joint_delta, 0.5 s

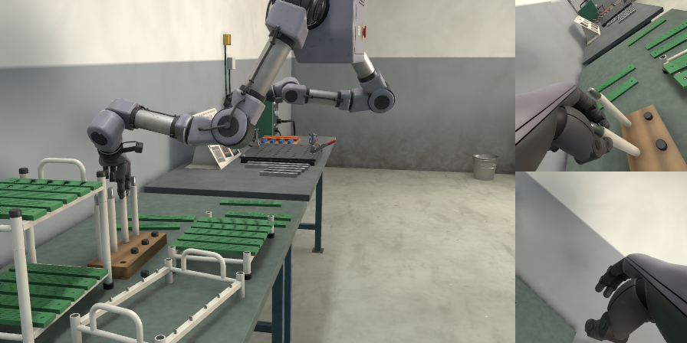R joints -36 26 136 9 -22 9, 394 -282 350, 62 11 -78, 74 24 63, 43, tips 15 18 124, 23 76 125, 5 76 125, -11 40 66, -27 38 59. L joints 19 17 82 52 -87 -69, 517 286 182, 3 -2 -100, -35 93 -3, 11, tips 15 -33 124, 22 -59 125, 5 -59 125, -11 -40 63, -27 -37 57. Torso joints 679. Base. Camera -279 1548 556, 30 -93 -21, -95 -30 0

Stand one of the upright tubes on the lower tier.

R500501500499500501501t500500500i500501500m500500500r500500500l500500501 L501516571515455556489t502484495i499509497m500508496r500499495l500499496 B500500500
